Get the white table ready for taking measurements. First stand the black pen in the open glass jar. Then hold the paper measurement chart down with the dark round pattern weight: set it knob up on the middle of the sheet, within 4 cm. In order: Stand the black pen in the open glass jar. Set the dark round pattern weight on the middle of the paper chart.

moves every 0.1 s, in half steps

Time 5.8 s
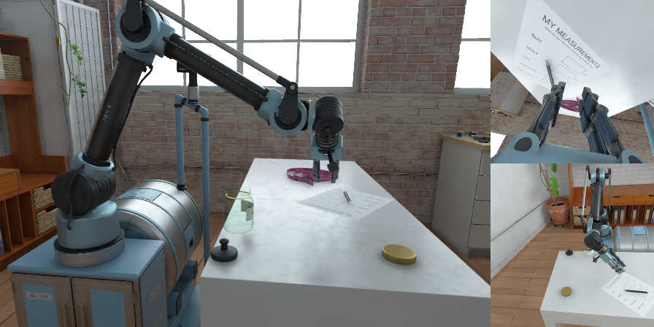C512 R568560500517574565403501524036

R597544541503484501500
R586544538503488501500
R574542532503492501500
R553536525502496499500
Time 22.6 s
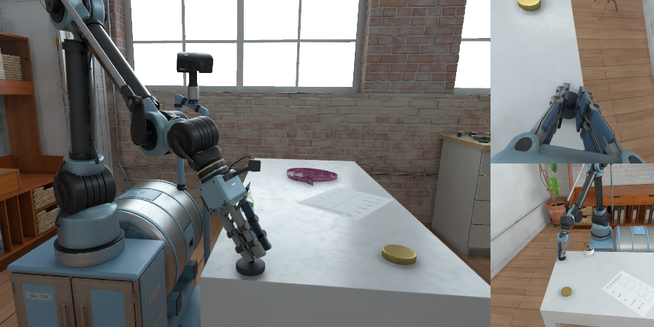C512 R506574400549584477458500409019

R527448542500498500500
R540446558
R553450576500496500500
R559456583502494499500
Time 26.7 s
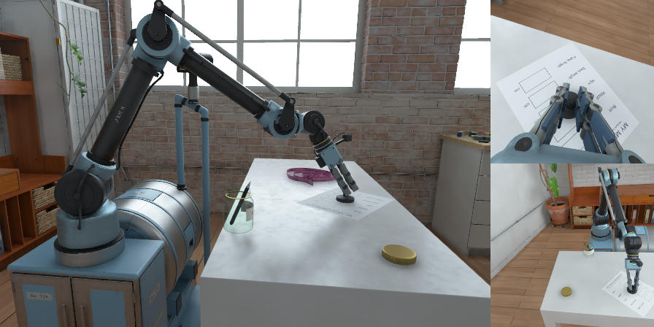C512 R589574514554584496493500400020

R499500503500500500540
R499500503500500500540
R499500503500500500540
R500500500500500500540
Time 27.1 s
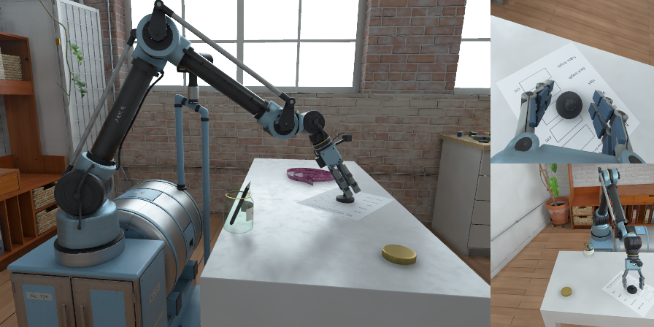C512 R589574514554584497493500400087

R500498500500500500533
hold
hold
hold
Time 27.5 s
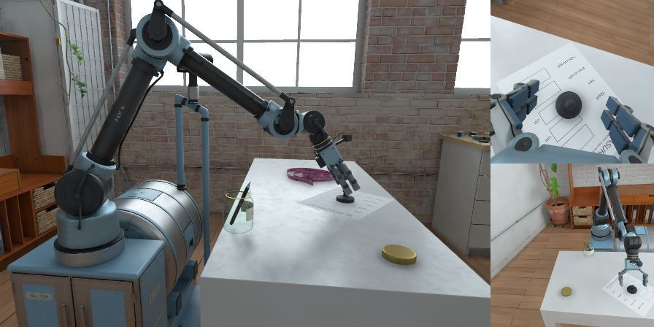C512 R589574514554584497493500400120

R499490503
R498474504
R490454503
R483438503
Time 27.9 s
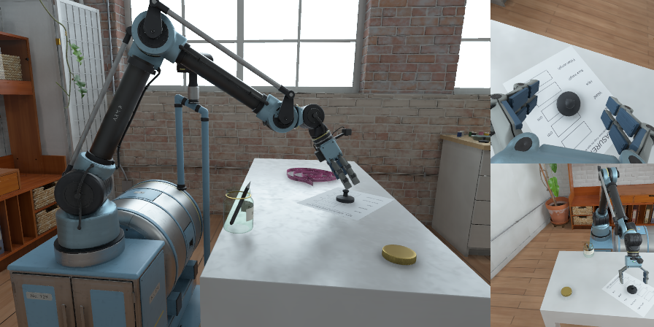C512 R587567514554584497493500400120

R472428504
R464424505
R458426503
R463436503
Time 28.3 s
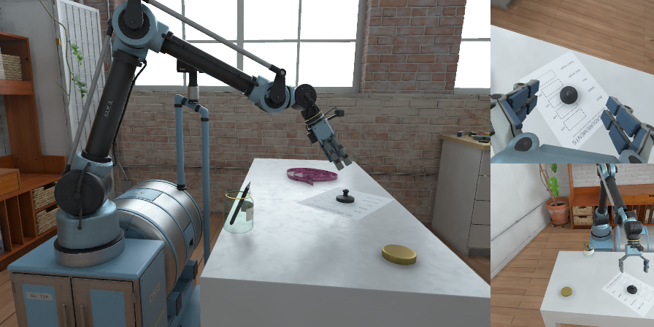C512 R580552514554584497493500400120

R471450503
R479464503
R488478503
hold
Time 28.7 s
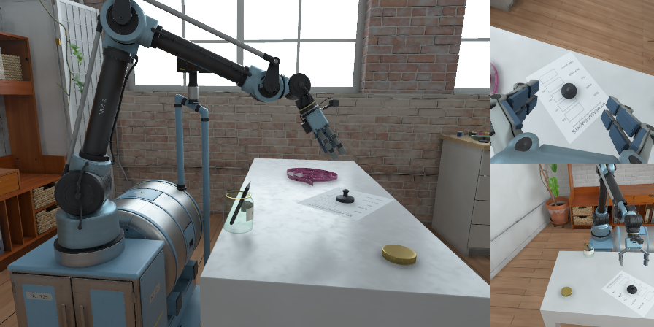C512 R576545514554584497493500400120

R501498502
hold
hold
hold
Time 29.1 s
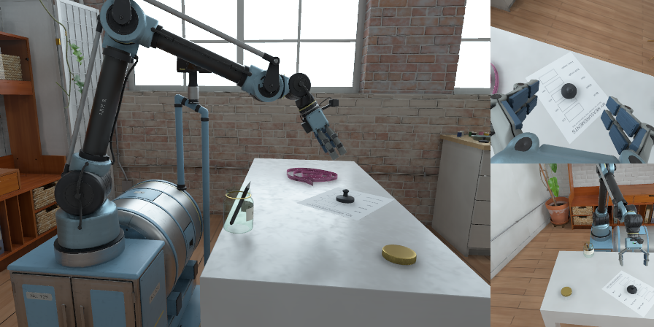C512 R576545514554584497493500400120

hold
hold
hold
hold
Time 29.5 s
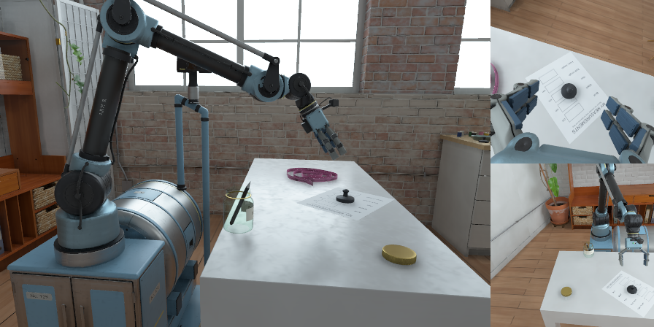C512 R576546514554584497493500400120

done
